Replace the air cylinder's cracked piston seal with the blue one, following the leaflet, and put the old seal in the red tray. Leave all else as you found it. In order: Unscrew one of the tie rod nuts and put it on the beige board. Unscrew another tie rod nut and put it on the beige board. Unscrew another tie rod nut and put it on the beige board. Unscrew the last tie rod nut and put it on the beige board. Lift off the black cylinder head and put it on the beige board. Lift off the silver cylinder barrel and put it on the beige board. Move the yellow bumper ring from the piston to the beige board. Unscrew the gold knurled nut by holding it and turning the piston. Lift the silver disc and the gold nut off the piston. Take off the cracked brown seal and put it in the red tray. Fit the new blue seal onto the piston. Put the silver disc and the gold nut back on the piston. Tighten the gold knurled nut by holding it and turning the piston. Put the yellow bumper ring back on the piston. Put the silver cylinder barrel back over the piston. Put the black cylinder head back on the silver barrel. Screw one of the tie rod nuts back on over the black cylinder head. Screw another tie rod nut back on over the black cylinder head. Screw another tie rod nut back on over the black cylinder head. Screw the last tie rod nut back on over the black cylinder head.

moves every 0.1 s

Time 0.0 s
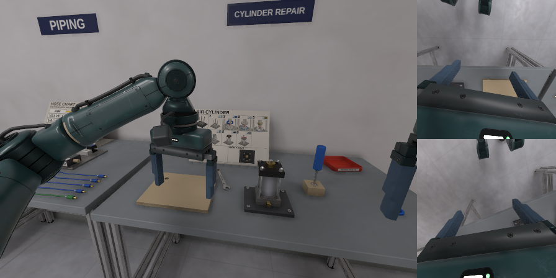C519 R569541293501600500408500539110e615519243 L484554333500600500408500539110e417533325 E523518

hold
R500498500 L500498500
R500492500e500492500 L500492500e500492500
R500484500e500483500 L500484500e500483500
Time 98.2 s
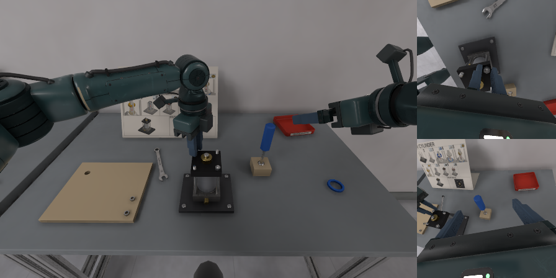C538 R561555344473558577594500533110e629537251 L488585346500600499555500584020e423534310 E500538

L500500500500563500500e500501500
L500500501500563500500
L500500500500563500500
L500500500500563500500e500500500
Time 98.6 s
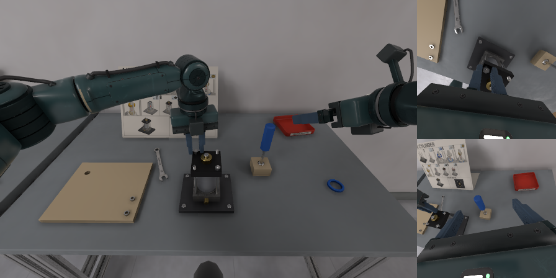C538 R561555344473558577594500533110e629537251 L489585346500600500600500508020e423535310 E500538

L500500499500561500500
L500500499500552500500
L500501499500540500500
L500501500500525500500
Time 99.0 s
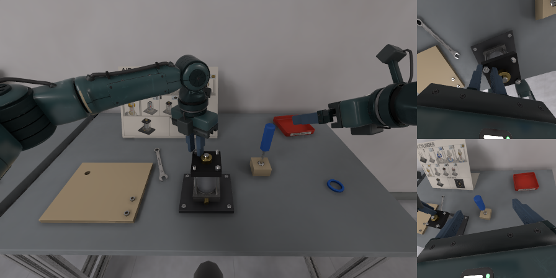C538 R561555344473558577594500533110e629537251 L489586346500600500579500439020e423536310 E500538

L500500500500512500480
hold
hold
hold
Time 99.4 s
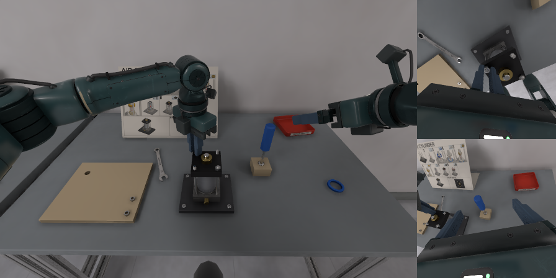C538 R561555344473558577594500533110e630537251 L488586346499600500572500431012e423536310 E500538

hold
hold
L501500500500475499500
L501500500500450499500e500497500
L501500500500439500500
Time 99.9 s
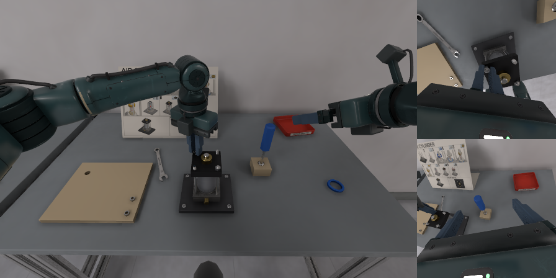C538 R561555344473558577594500533110e630537251 L488586346500600500591500458012e423536310 E500538

L501500500500438500500
L500500500500438500500e500497500
L500500500500437500500
L500500500500437500500
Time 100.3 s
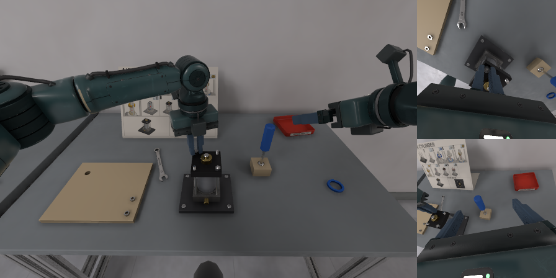C538 R561556344473558577594500533110e629537251 L488586346500600500589500545012e423535310 E500538

L500500500500438500500e501496500
L500500500500437500500
L500500499500437500500
L500500499500437500500
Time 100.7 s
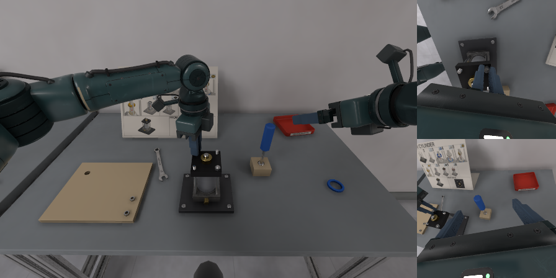C538 R561555344473558577594500533110e629537251 L489586346500600500521500598012e423534310 E500538

L500500499499437500500e501497500
L499500498499437500500
L499500498500437500500
L499500498499437500500e501495500
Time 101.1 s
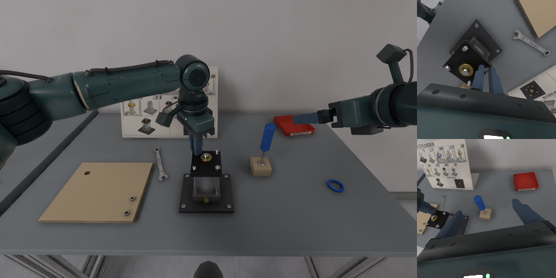C539 R561555344473558577594500533110e629537251 L488586346500600501436500577012e423533310 E500538

L499500498499438500500
L500500498499438500500
L500500498499438500500
L500500498499437500500e501497500
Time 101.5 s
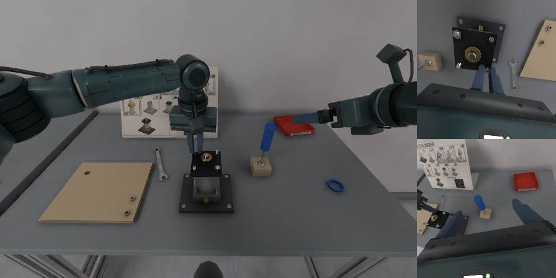C538 R561555344473558577594500533110e629537251 L488585346500600501400500498012e423532310 E500538

L500500498500437500500
L501500498500438500500e500494499
L501500498499440500500
L501500498499448499500
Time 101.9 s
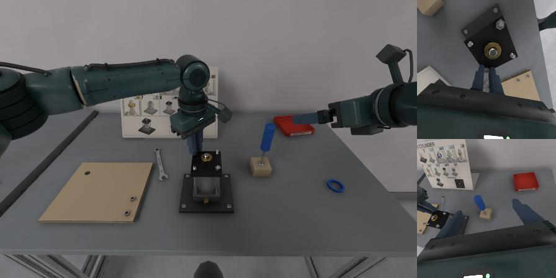C538 R561555344473558577594500533110e630537251 L488586346500600501439500421012e423530309 E500538

L501500498500460499500
L501500499500475500500e500496499
L501500499500488500514
L501500499500496500508
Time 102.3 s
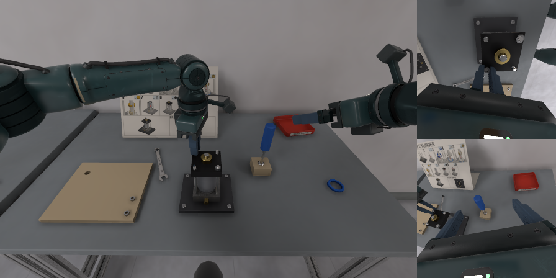C538 R561555344473558577594500533110e629537251 L488585346500600501475500403012e423529309 E500538

hold
hold
L500500500500505500500
L500500500500525500500
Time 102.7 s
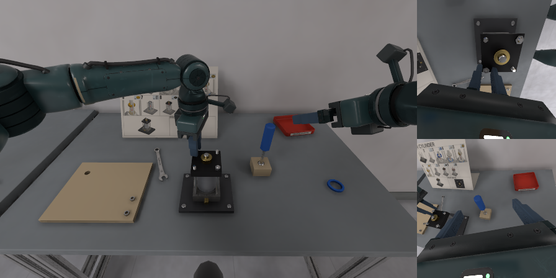C538 R561555344473558577594500533110e629537251 L489585346500600500474500403020e423529309 E500538

L500500500500548500500
L500500499500560500500e498503500
L500500499500562500500
L500500500500563500500
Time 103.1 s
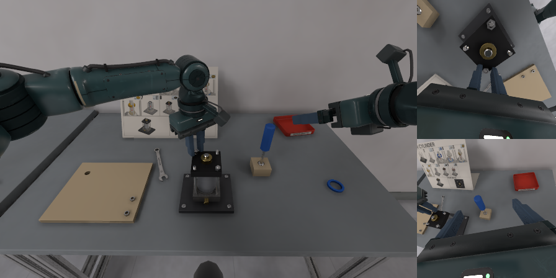C538 R561555344473558577594500533110e629537251 L489586346500600501414501449020e423531309 E500538

L499500500499562500500e499504500
L499500500500562500500
L500500500500562500500
L501501500500563500500e502502501
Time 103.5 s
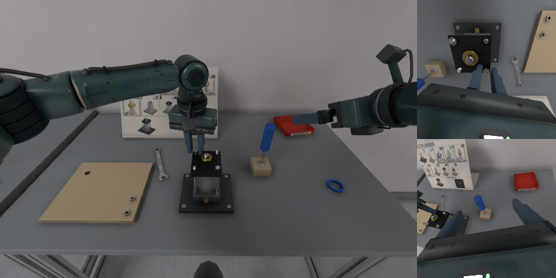C538 R561555344473558577594500533110e629537251 L488586346501600500406501535020e422533310 E500538

L500500501500563501500
L500499501500563500500
L500500500500563500500e500502500
L500500499500563500500
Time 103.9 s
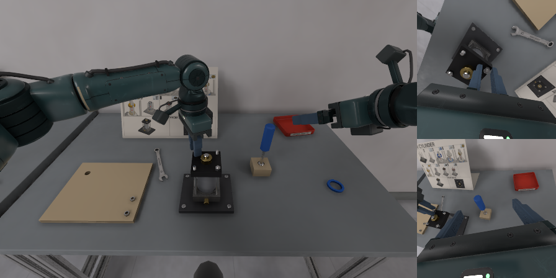C538 R561556344473558577594500533110e629537251 L488586346500600499469501595020e423533310 E500538

L500500499500563500500
L501500500500562500500e500502500
L500501500500562500500
L500500500500562500500
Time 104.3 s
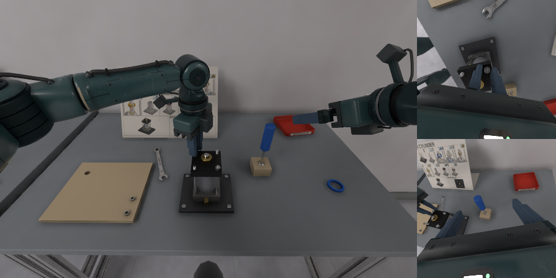C538 R561555344473558577594500533110e629537251 L488585346500600500555500583020e423534310 E500538

L500500500500562500500e500501500
L500499501500562500500
L500499500500563500500
L500500500500563500500e500501500
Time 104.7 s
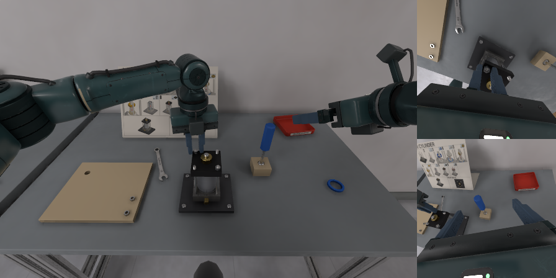C538 R561555344473558577594500533110e629537251 L488585346499600500600501509020e423535310 E500538

L500501500500562499500
L500500500500553499500
L500500500500540500500
L500500500500524500500
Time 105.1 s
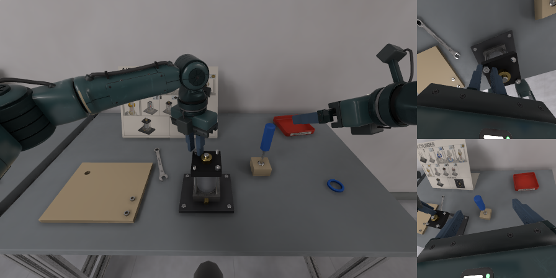C538 R561555344473558577594500533110e629537251 L488585346500600500579500439020e423536310 E500538

L500500500500512500480
hold
L500500500500501500500
hold
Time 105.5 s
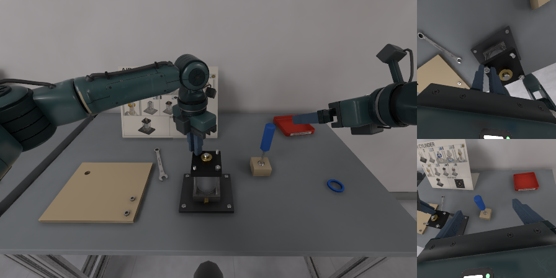C538 R561555344473558577594500533110e629537251 L488585346500600500572500430012e423536310 E500538

hold
hold
L501500499500477500500e501495500
L501500499500453500500
L501500499500442500500
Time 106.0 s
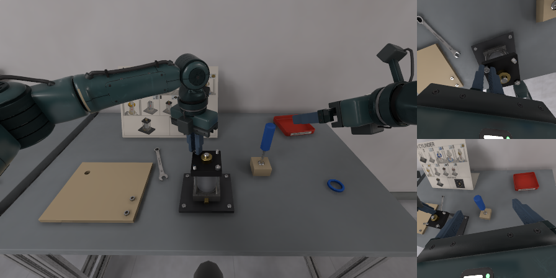C538 R561555344473558577594500533110e629537251 L488585346500600500590500456012e423535310 E500538

L501500500500441500500
L501500500500441500500e501496500
L500499499500441500500
L500499499500441500500
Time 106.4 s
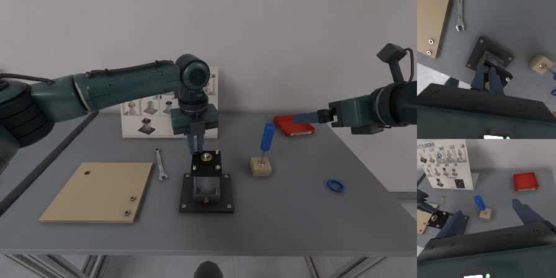C538 R561555344473558577594500533110e629537251 L489585346500600500593500538012e423534310 E500538

L500499499500442500500
L500499499500441500500e500498500
L500499499500442500500
L500499499500441500500e501496500
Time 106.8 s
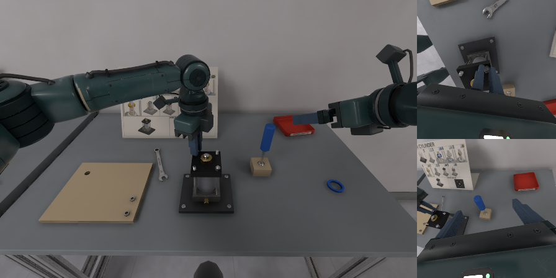C538 R561556344473558577594500533110e629537251 L489586346500600500534500594012e423534310 E500538

L499499499500441500500
L499499499499442500500
L499499498499441500500e499495499
L499499498500441500500
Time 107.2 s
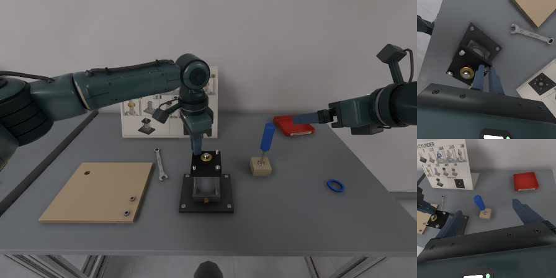C539 R561555344473558577594500533110e629537251 L489585346500600500452500588012e423533310 E500538

L499499498500442500500
L499499498499442500500
L499499497499441500500e499495499
L500499497499441500500
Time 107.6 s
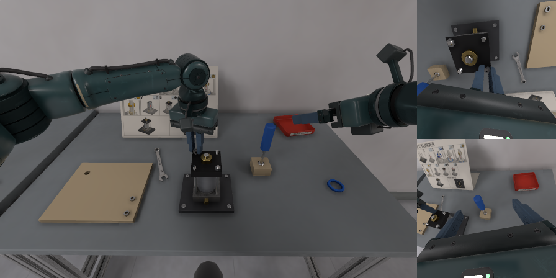C539 R561555344473558577594500533110e629537251 L488585346500600501403500523012e423532309 E500538

L500499497499442500500
L500499497499442499500e499495499
L500498497499445499500
L500489498499459500500
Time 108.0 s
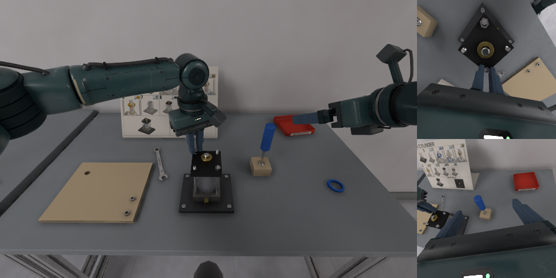C538 R561555344473558577594500533110e629537251 L488585346500600501417501444012e423529309 E500538

L496481497499476500500
L483482491500500500500
L466491487501520500500
L453505484500536500500
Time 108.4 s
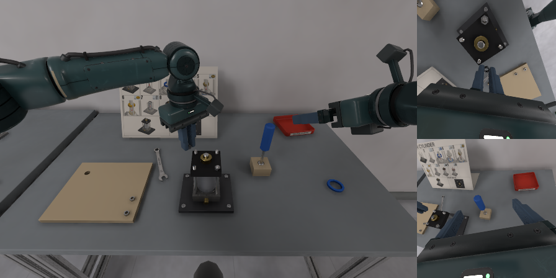C538 R561555344473558577594500534110e629537251 L482579343500600501421501438012e415527307 E500538

L448516484499543500500e452511481
L448525485499547501500e453515478
L449529487500547501500e457516476
L452532488500546501500e460517474
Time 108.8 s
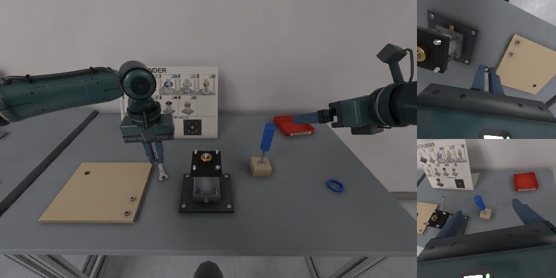C538 R561555344473558577594500534110e629537251 L460588337501600500400501498012e396533298 E500538

L453533489500546500500e464517473
L454533490500547500500e468514472
L454535489500546501500
L457535489500543501500
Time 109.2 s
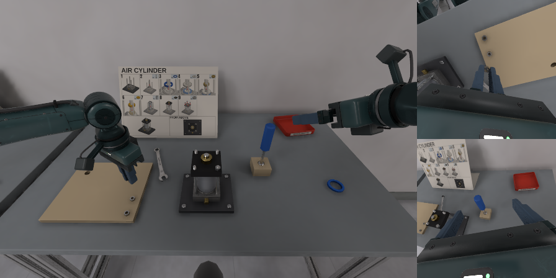C538 R561555344473558577594500533110e629537251 L441602333501600500420500560012e382539287 E500538

L461534489500539500500
L474531493500527500500
L487527497500515501500
L496520501500506501500
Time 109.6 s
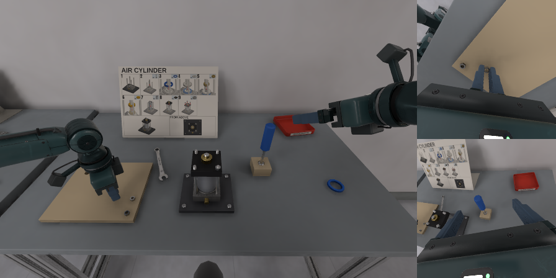C538 R561555344473558577594500533110e630537251 L429615330500600500450500587012e376544279 E500538

L499513501
L500507501
L500503501500500500514
L500501501500500500509
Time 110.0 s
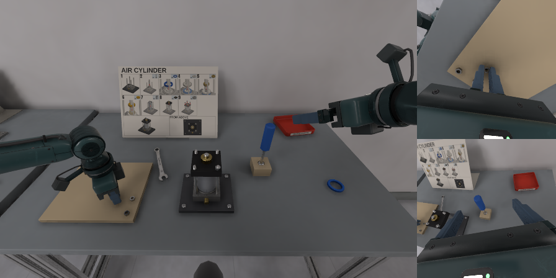C538 R561555344473558577594500533110e629537251 L429619330500600500451500587012e377546280 E500538

hold
hold
hold
hold
L502489499500502500500
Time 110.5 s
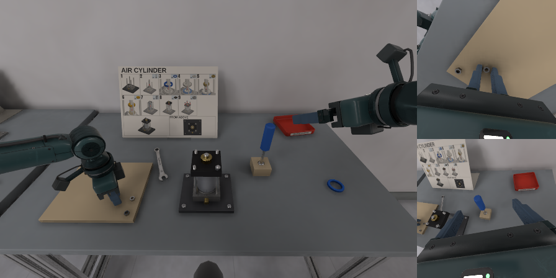C538 R561555344473558577594500533110e629537251 L429619330500600500451500587021e377546280 E500538

L505477499500507500500
L516468500500521500500e504485507
L527468502500536500500
L536469502500546500500
